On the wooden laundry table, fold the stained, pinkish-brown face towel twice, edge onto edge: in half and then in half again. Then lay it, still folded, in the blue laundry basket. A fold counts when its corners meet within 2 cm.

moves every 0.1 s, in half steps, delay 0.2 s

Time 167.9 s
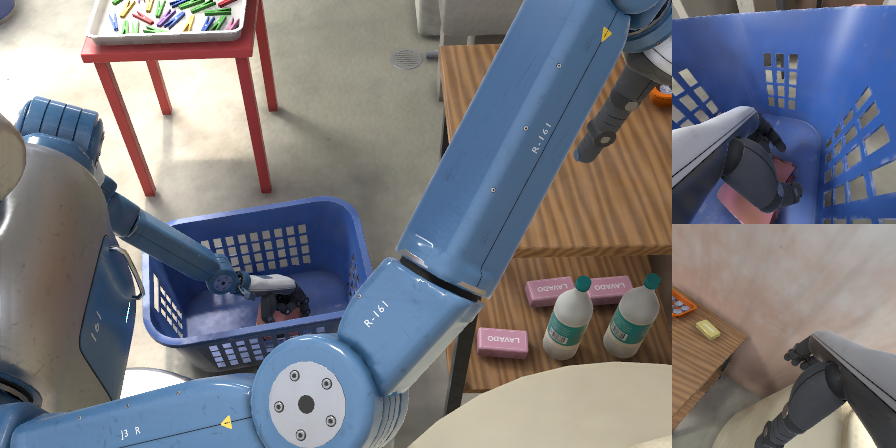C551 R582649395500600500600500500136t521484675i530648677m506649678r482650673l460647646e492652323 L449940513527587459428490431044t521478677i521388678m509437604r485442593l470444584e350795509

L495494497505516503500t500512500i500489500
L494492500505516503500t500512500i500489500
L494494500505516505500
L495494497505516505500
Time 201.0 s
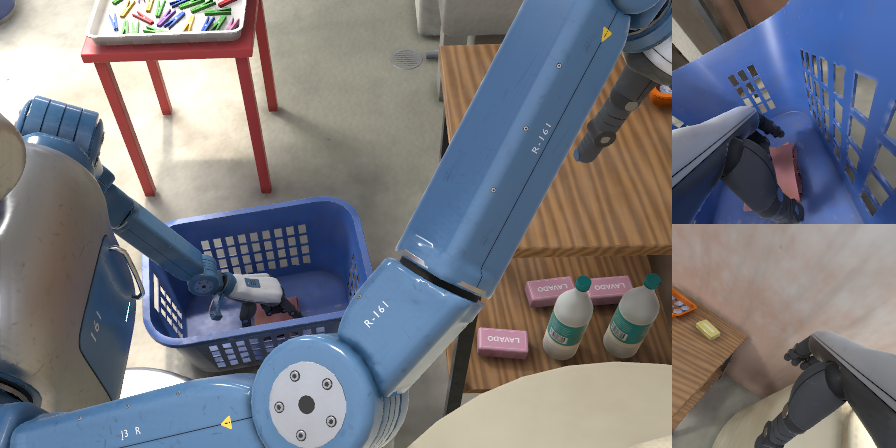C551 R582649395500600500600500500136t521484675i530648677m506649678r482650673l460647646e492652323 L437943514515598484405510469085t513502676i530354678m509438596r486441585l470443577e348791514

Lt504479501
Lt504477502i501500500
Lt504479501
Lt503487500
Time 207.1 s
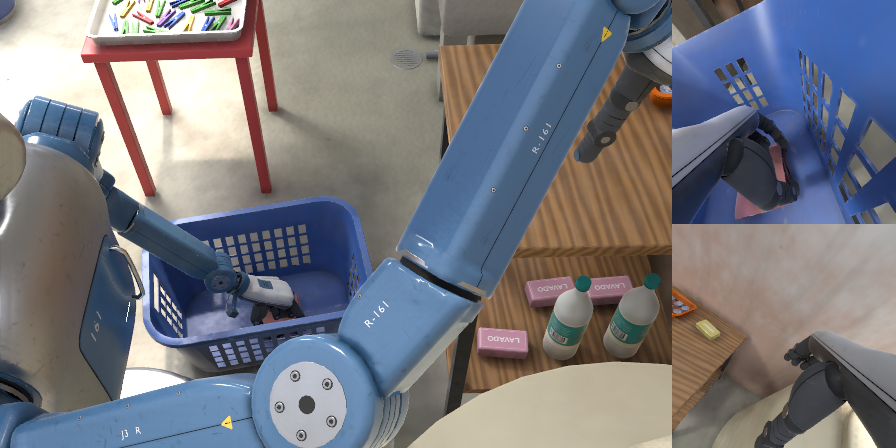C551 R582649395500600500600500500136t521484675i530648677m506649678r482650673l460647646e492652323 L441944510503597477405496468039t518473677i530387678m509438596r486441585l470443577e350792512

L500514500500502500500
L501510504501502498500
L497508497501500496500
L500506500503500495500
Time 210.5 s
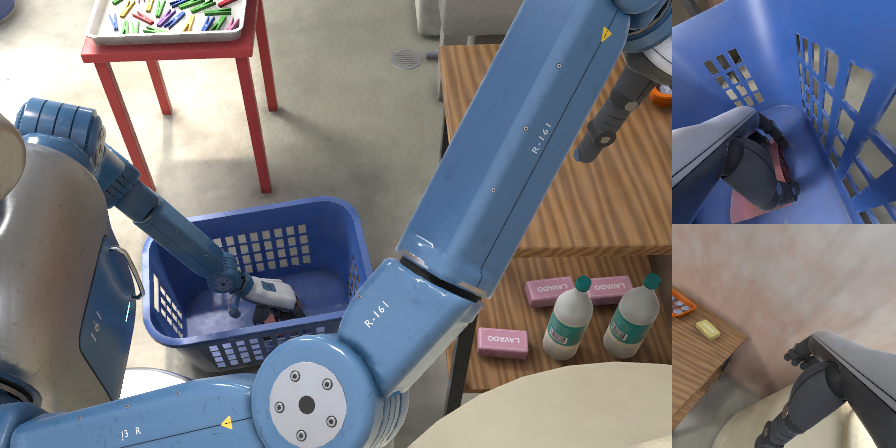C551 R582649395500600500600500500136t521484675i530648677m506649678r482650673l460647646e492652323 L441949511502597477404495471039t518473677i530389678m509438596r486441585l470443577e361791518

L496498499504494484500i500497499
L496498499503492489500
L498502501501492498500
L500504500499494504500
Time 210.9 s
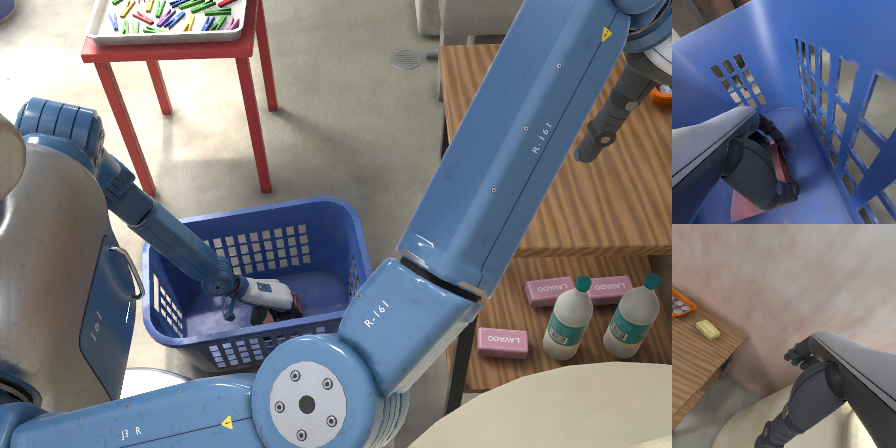C551 R582649395500600500600500500136t521484675i530648677m506649678r482650673l460647646e492652323 L441948511509597479405502469038t518472677i529389679m509438596r486441585l470443577e358792516

L502506499496498509500
L502506501495500512500
L502506501496500509500
L500504500500500506500
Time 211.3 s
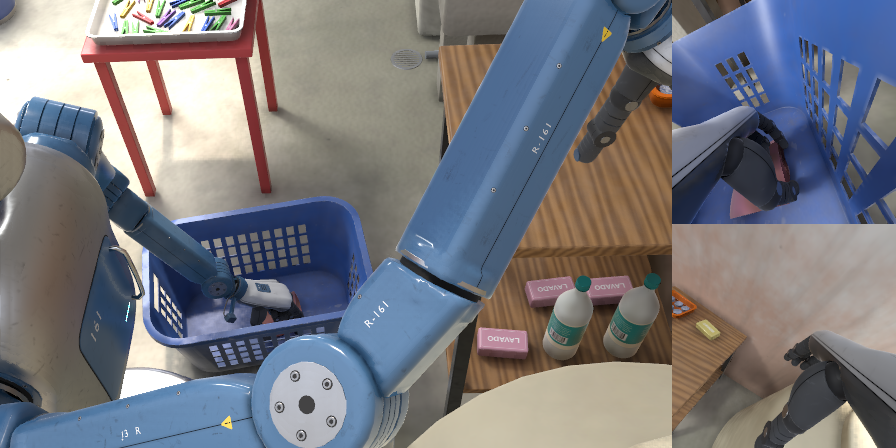C551 R582649395500600500600500500136t521484675i530648677m506649678r482650673l460647646e492652323 L441948511508597479406500466038t518472676i529387678m509438596r486441585l470443577e356793514

Li501499500
hold
L498504499500500500500i501499501
L499504498
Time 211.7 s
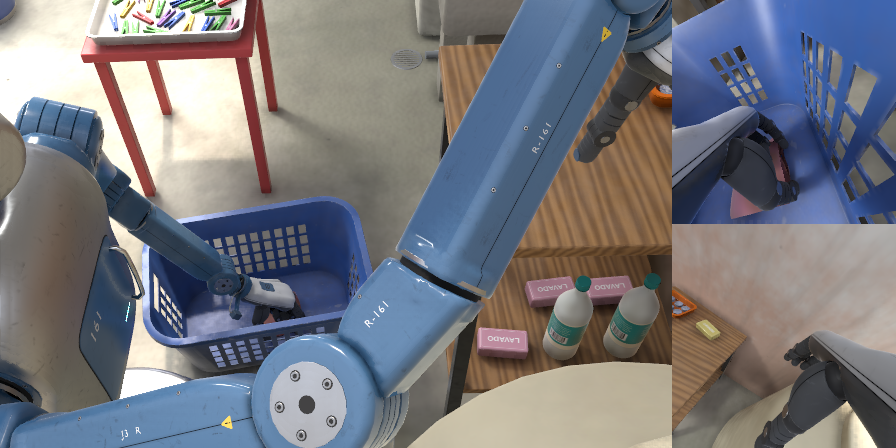C551 R582649395500600500600500500136t521484675i530648677m506649678r482650673l460647646e492652323 L441949512503597477406495466039t518472676i530387678m509438596r486441585l470443577e357794513

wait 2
Li500497500
Lt498509500
Li499495500
Li499495499
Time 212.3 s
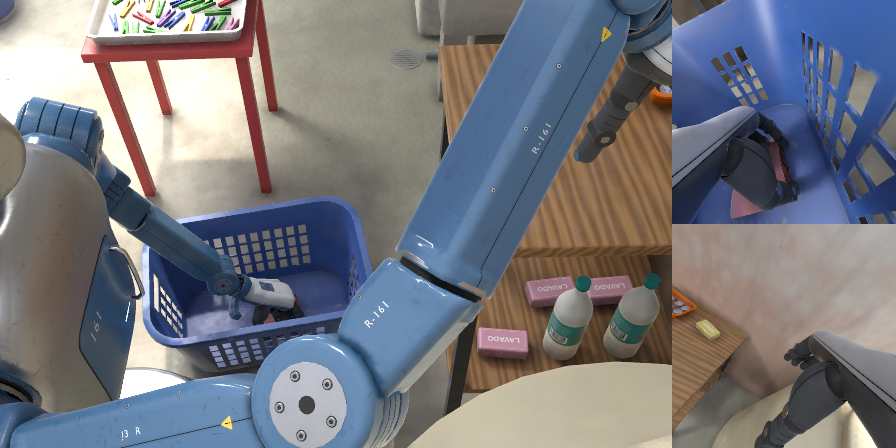C551 R582649395500600500600500500136t521484675i530648677m506649678r482650673l460647646e492652323 L441949512503597477406495465039t518472677i530388678m509438596r486441585l470443577e356794513

hold
Li500495500
hold
Li501498501
Li502500501
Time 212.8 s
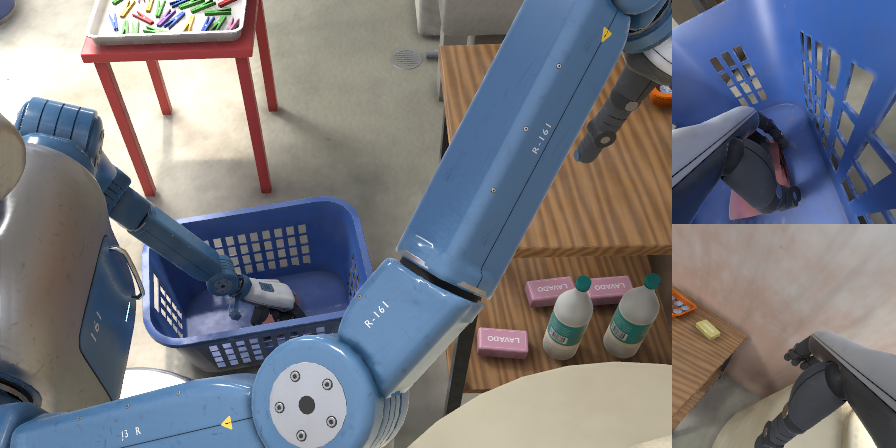C551 R582649395500600500600500500136t521484675i530648677m506649678r482650673l460647646e492652323 L441949512503597477406495466048t517481677i529386678m509438596r486441585l470443577e357794514

Li502502502
Li502503501
Li500502501
Li499501500
Li497499499
L497500497i497496499
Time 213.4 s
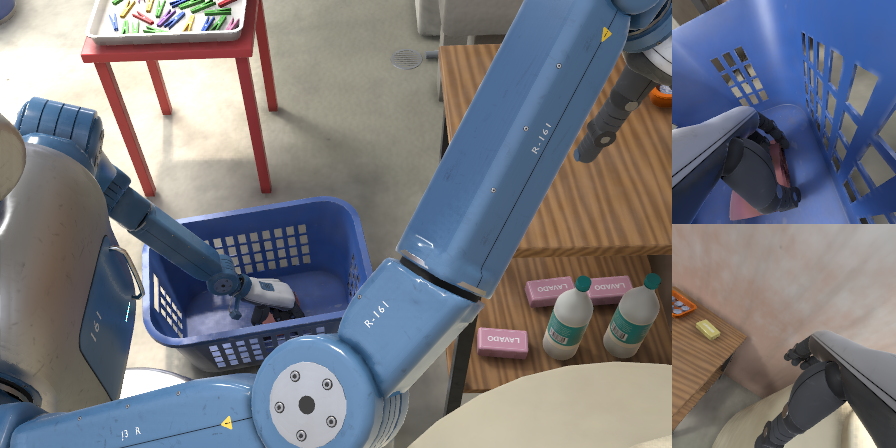C551 R582649395500600500600500500136t521484675i530648677m506649678r482650673l460647646e492652323 L441949512504597477406496465047t516481677i531388679m509438596r486441585l470443577e357794514

L498486499i497495499
L497468505i498496499
L497452519i501501500
L496450530i502503500
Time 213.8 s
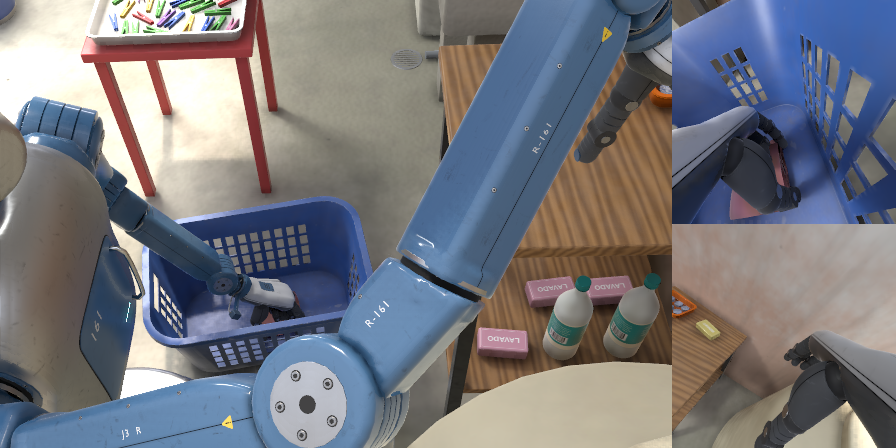C551 R582649395500600500600500500136t521484675i530648677m506649678r482650673l460647646e492652323 L441947511503597477406495466049t516481677i528384678m509438596r486441585l470443577e355794513

L498460530
L499476519i501502500
hold
L501498502
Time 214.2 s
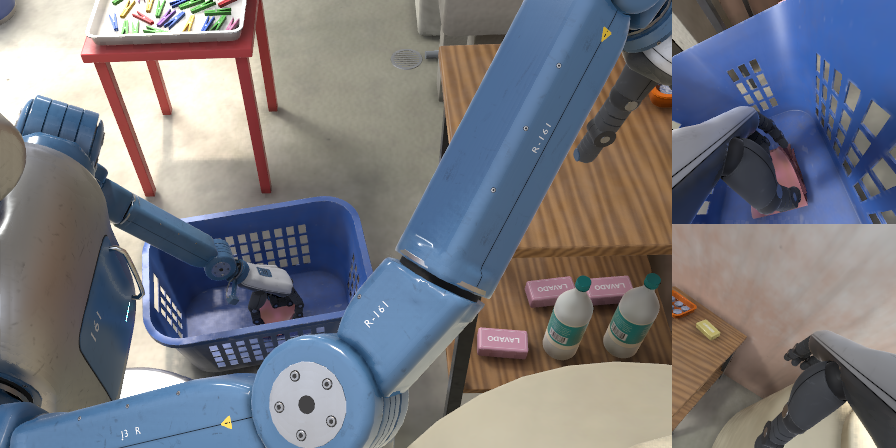C551 R582649395500600500600500500136t521484675i530648677m506649678r482650673l460647646e492652323 L440938517502597478406494466048t516481677i529386678m509438596r486441585l470443577e346790513

hold
L500500500
hold
hold
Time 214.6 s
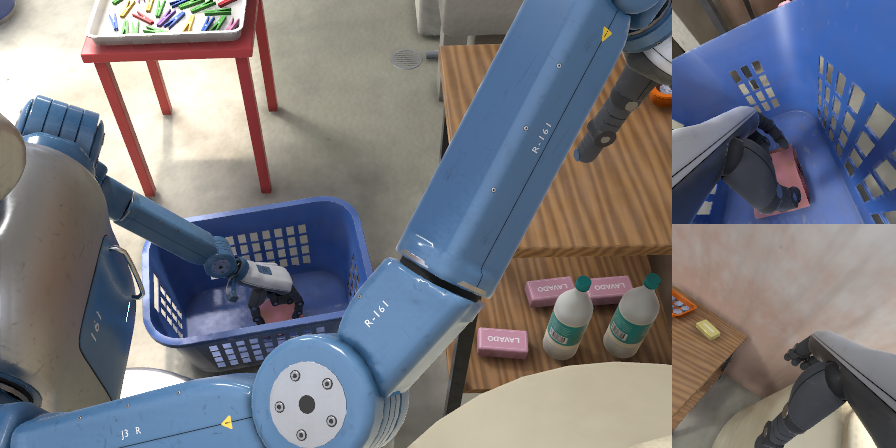C551 R582649395500600500600500500136t521484675i530648677m506649678r482650673l460647646e492652323 L440937517503597477406495466048t516481677i530387678m509438596r486441585l470443577e345789515

L502500501502506499500
L505500503506514498500
L508500508510522497500
L507500509510528497500
L507498511512532497500
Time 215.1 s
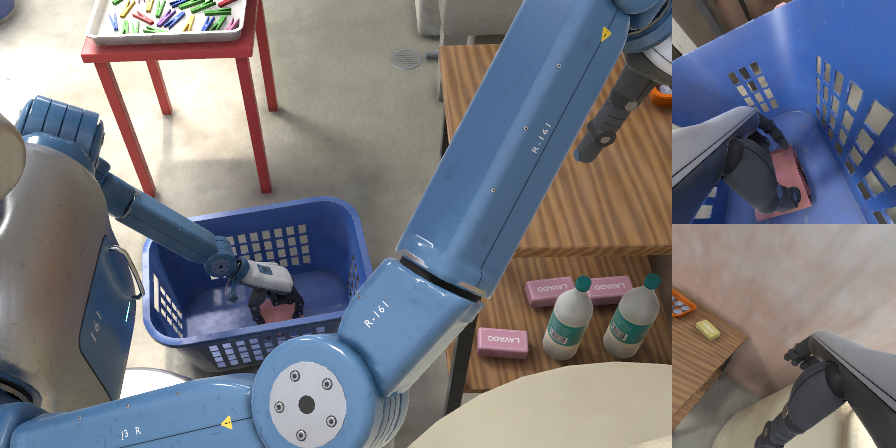C551 R582649395500600500600500500136t521484675i530648677m506649678r482650673l460647646e492652323 L440937518502598479405496470048t516481677i530387678m509438596r486441585l470443577e347788518

L508498512512534497500
L508500508512536497500
L510498514512536497500
L507500511512536497500
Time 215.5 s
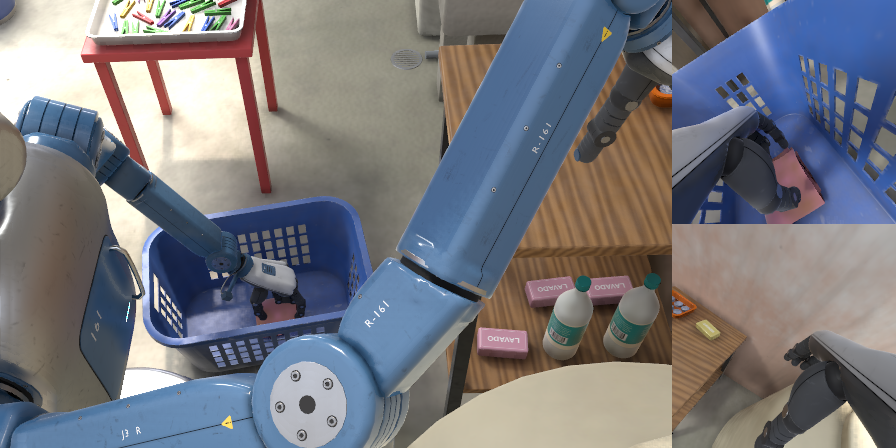C551 R582649395500600500600500500136t521484675i530648677m506649678r482650673l460647646e492652323 L442938520501599487400500491048t516481677i530387678m509438596r486441585l470443577e358782529

L509498512512534497500
L509500510512534497500
L509500510512534497500
L507500509512536497500
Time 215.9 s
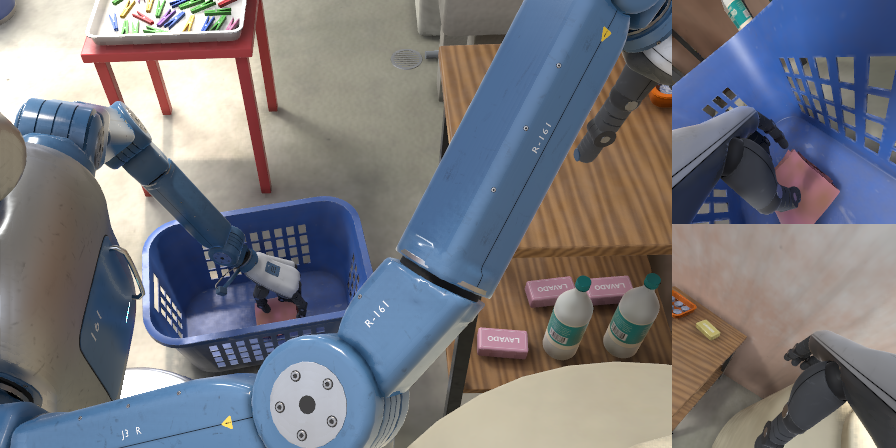C551 R582649395500600500600500500136t521484675i530648677m506649678r482650673l460647646e492652323 L443938522502600496401502516048t516481677i530387678m509438596r486441585l470443577e369778536

L507498509512536497500
L507500509512536499500
L508500508512534497500
L508502506512534497500
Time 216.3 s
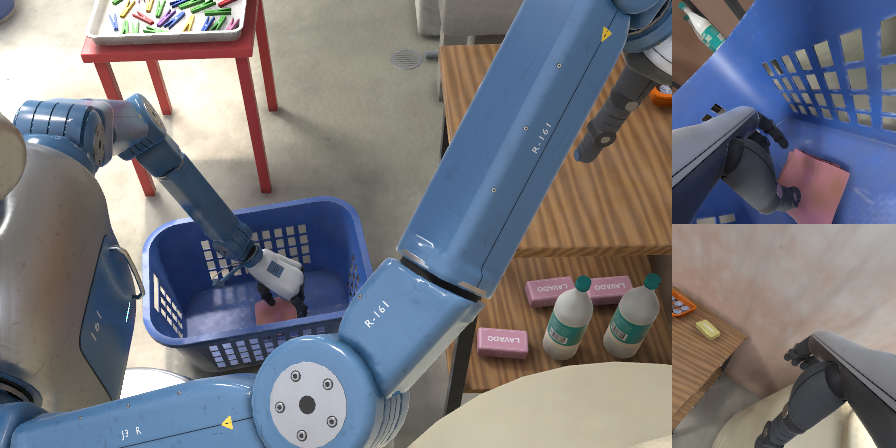C551 R582649395500600500600500500136t521484675i530648677m506649678r482650673l460647646e492652323 L445938525504600505408502540048t516481677i530387678m509438596r486441585l470443577e377776539

L506502507512534497500
L509504510511534495500
L512508513511534495500
L512510513509532493500
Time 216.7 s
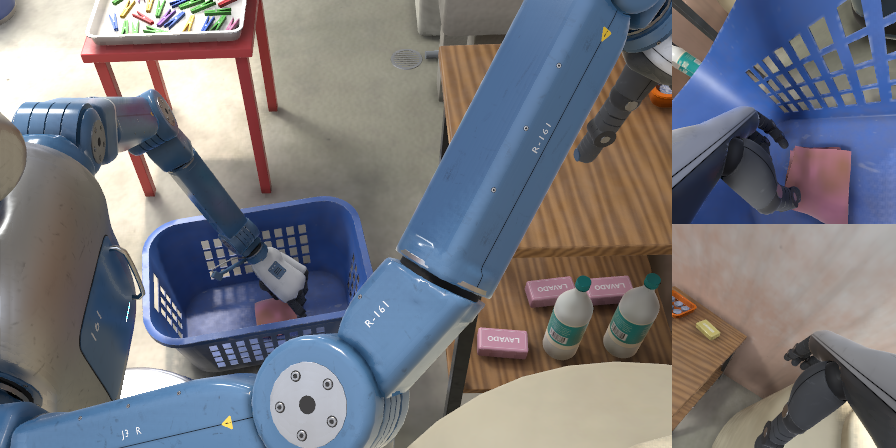C551 R582649395500600500600500500136t521484675i530648677m506649678r482650673l460647646e492652323 L446938527509599512421500561048t516481677i530387678m509438596r486441585l470443577e384775540

L511512509506530492500
L506512507505524495500
L507510502503516497500
L505504503502508499500
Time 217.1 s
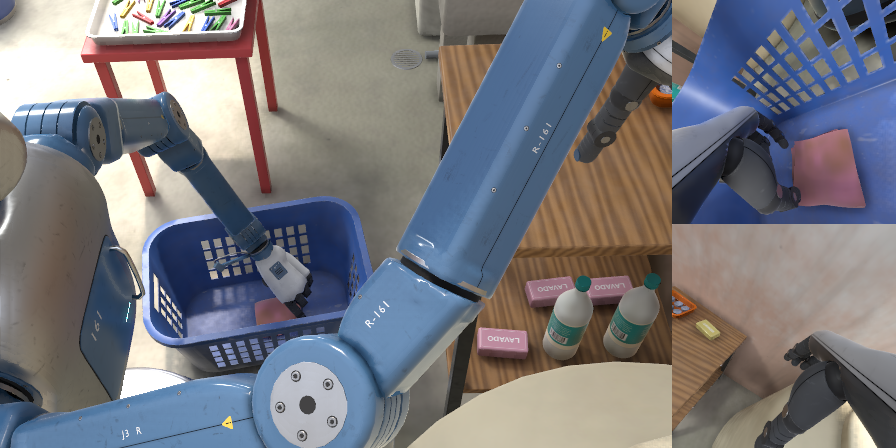C551 R582649395500600500600500500136t521484675i530648677m506649678r482650673l460647646e492652323 L449940530518597516437499578048t516481677i530387678m509438596r486441585l470443577e390776539

hold
hold
L499500498
hold
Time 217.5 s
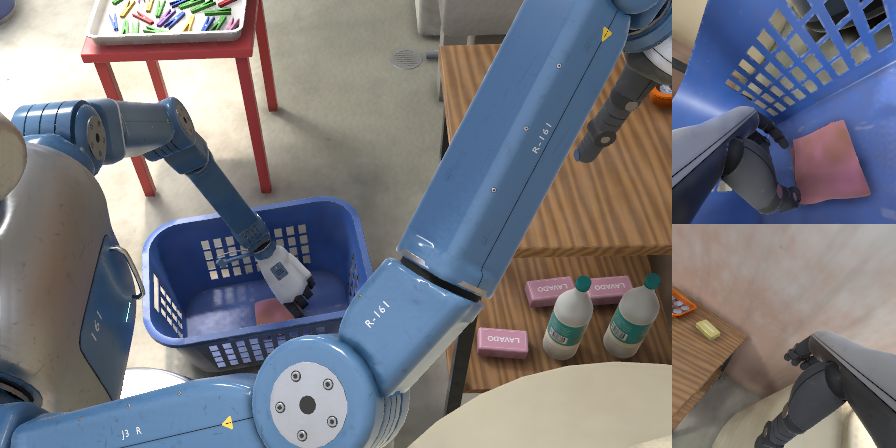C551 R582649395500600500600500500136t521484675i530648677m506649678r482650673l460647646e492652323 L450941530520597516444498583048t516481677i530387678m509438596r486441585l470443577e393777537

hold
L501502502501496498500
L499506504501488498500
L497510503499486498500
L501510502
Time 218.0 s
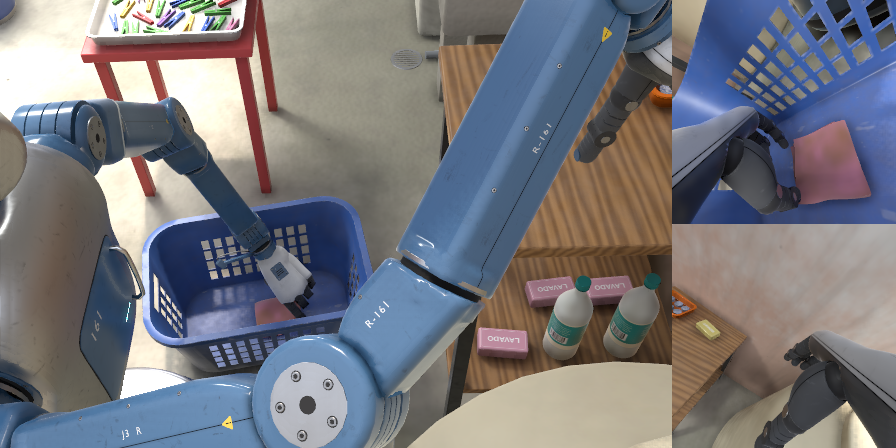C551 R582649395500600500600500500136t521484675i530648677m506649678r482650673l460647646e492652323 L450941531520597516442498581048t516481677i530387678m509438596r486441585l470443577e392777537

L501510502
L501510504
L499510502
L500508500
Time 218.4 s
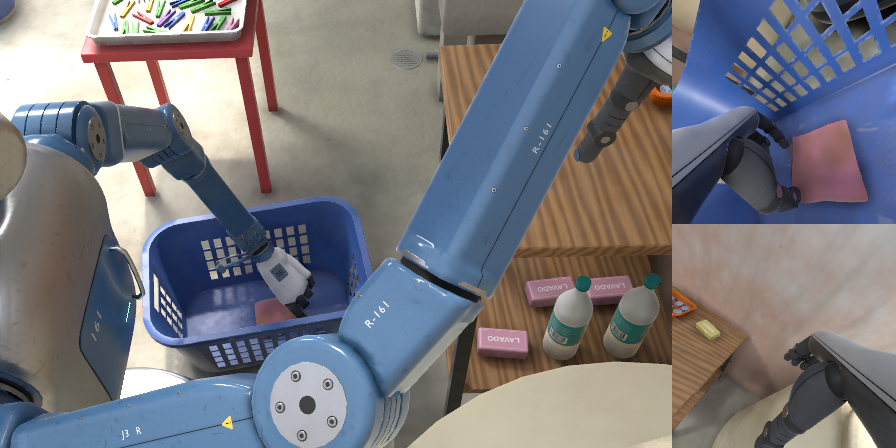C551 R582649395500600500600500500136t521484675i530648677m506649678r482650673l460647646e492652323 L450943531520597517438499578048t516481677i530387678m509438596r486441585l470443577e391780535

L500508500
L502508499
L500508500
L500506500
